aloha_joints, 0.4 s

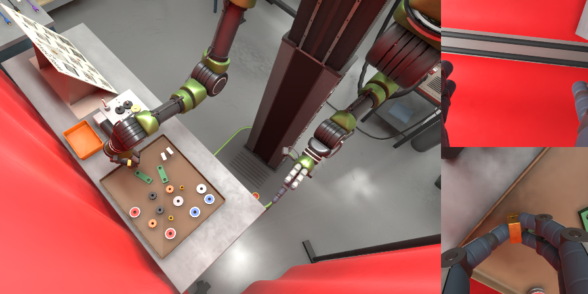R joints 1 14 89 -26 -78 -135, 590 -266 898, -5 5 -100, -69 72 7, 7, tips 0 -12 144, 12 12 147, -12 12 146. L joints -7 -55 140 -10 -31 13, 360 215 1071, 100 0 7, 7 0 -100, 126, tips 0 75 145, 12 -74 147, -12 -74 147. Torso joints 696. Base. Camera 694 193 1857, -36 -24 -90, -67 74 7
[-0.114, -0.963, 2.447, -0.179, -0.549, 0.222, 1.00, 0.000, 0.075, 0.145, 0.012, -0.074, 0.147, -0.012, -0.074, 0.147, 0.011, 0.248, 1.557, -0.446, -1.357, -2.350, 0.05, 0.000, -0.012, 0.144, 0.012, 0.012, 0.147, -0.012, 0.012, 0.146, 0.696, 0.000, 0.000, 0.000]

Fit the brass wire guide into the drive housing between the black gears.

[-0.114, -0.963, 2.447, -0.180, -0.549, 0.224, 1.00, 0.000, 0.075, 0.145, 0.012, -0.074, 0.147, -0.012, -0.074, 0.147, 0.010, 0.271, 1.767, -0.554, -1.633, -2.170, 0.00, 0.000, 0.010, 0.133, 0.012, -0.007, 0.138, -0.012, -0.005, 0.138, 0.696, 0.000, 0.000, 0.000]
